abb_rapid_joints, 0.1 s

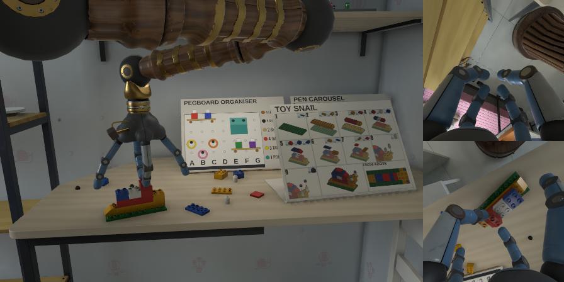R joints 50 92 -102 129 84 -79 46, 516 -169 94, 0 0 -100, 84 54 0, 36, tips 0 -28 177, 119 0 175, -1 28 177, -118 0 176. L joints 95 92 -69 140 -73 102 -44, 387 428 295, 0 0 -100, 0 -100 0, 30, tips 0 25 178, 25 0 178, 0 -25 178, -25 0 178. Torso joints 375. Camera -227 -487 374, 96 17 -23, 17 -99 -2
T_ROB_R: MoveAbsJ [50.4,92.1,-102.3,129.2,83.8,-79.0,46.3], vmax, fine, tool0;
T_ROB_R: g_MoveTo 36.4;
T_ROB_R: Set_thumb [0.0,-27.7,177.1];
T_ROB_R: Set_index [118.6,-0.1,175.4];
T_ROB_R: Set_middle [-0.8,28.2,177.3];
T_ROB_R: Set_ring [-118.4,0.4,175.6];
T_ROB_L: MoveAbsJ [95.4,91.6,-68.9,139.7,-72.9,102.2,-43.9], vmax, fine, tool0;
T_ROB_L: g_MoveTo 29.6;
T_ROB_L: Set_thumb [0.0,24.5,178.5];
T_ROB_L: Set_index [24.7,0.0,178.3];
T_ROB_L: Set_middle [0.0,-24.7,178.3];
T_ROB_L: Set_ring [-24.7,0.0,178.4];
Set_torso [374.6];

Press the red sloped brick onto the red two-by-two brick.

T_ROB_R: MoveAbsJ [51.7,92.9,-101.7,126.5,85.4,-78.8,42.8], vmax, fine, tool0;
T_ROB_R: g_MoveTo 45.2;
T_ROB_R: Set_thumb [0.0,-32.6,178.0];
T_ROB_R: Set_index [135.8,-0.1,165.1];
T_ROB_R: Set_middle [0.2,32.7,178.4];
T_ROB_R: Set_ring [-138.9,0.4,162.8];
T_ROB_L: MoveAbsJ [95.4,91.2,-69.6,139.9,-73.7,102.0,-43.8], vmax, fine, tool0;
T_ROB_L: g_MoveTo 29.9;
T_ROB_L: Set_index [25.1,0.0,178.5];
T_ROB_L: Set_middle [0.0,-25.1,178.5];
T_ROB_L: Set_ring [-25.1,0.0,178.5];
Set_torso [380.1];
